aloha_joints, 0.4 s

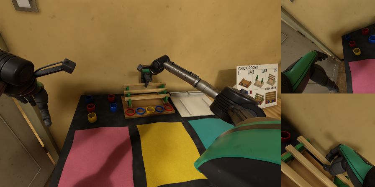R joints 64 64 -48 72 59 -55 19, 630 -514 916, 7 -5 -100, 97 -24 8, 11, tips 15 32 125, 21 59 126, 5 57 125, -13 54 122, -27 53 109. L joints 61 2 -40 100 13 -110 43, 538 -14 1006, 0 0 -100, -100 0 0, 96, tips 15 12 123, 21 -106 124, 4 -106 125, -13 -107 122, -28 -104 102. Torso joints 231. Base. Head -38 28. Camera 134 -56 1301, 62 -54 -56, -61 -79 9
[1.063, 0.040, -0.700, 1.742, 0.221, -1.924, 0.752, 1.00, 0.015, 0.012, 0.123, 0.021, -0.106, 0.124, 0.004, -0.106, 0.125, -0.013, -0.107, 0.122, -0.028, -0.104, 0.102, 1.110, 1.119, -0.838, 1.253, 1.030, -0.966, 0.327, 0.11, 0.015, 0.032, 0.125, 0.021, 0.059, 0.126, 0.005, 0.057, 0.125, -0.013, 0.054, 0.122, -0.027, 0.053, 0.109, 0.231, 0.000, 0.000, 0.000, -0.662, 0.490]

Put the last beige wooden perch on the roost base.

[1.063, 0.039, -0.701, 1.742, 0.221, -1.925, 0.752, 1.00, 0.015, 0.012, 0.123, 0.021, -0.106, 0.124, 0.004, -0.106, 0.125, -0.013, -0.107, 0.122, -0.028, -0.104, 0.102, 1.147, 1.075, -0.839, 1.179, 1.057, -1.025, 0.270, 0.00, 0.013, 0.052, 0.118, 0.021, 0.047, 0.123, 0.004, 0.054, 0.123, -0.012, 0.050, 0.120, -0.027, 0.053, 0.109, 0.231, 0.000, 0.000, 0.000, -0.662, 0.490]
